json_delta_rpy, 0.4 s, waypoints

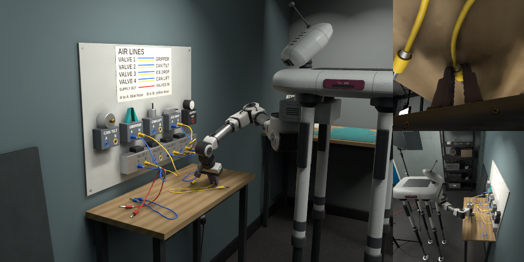R 603 -43 875, 1 -51 -86, 100 2 0, 14. Base. Camera -270 1587 1491, 50 -84 -19, -86 -51 0

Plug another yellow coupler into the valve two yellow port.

{"arm": {"position": {"x": -2.3, "y": 27.8, "z": 49.9}, "rotation": {"roll": -0.1, "pitch": 0.5, "yaw": 10.9}, "grip": 0.00}}
